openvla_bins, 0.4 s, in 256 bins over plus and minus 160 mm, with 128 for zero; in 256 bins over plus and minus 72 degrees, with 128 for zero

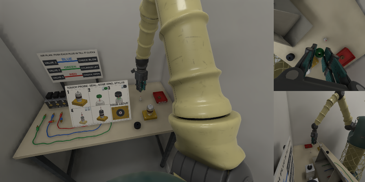R 30 -24 898, -1 76 65, 77 -41 49, 27. Base. Head -40 40. Camera 738, 0 -77 -64

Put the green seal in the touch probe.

157 163 87 128 70 79 39 128 128 128 128 128
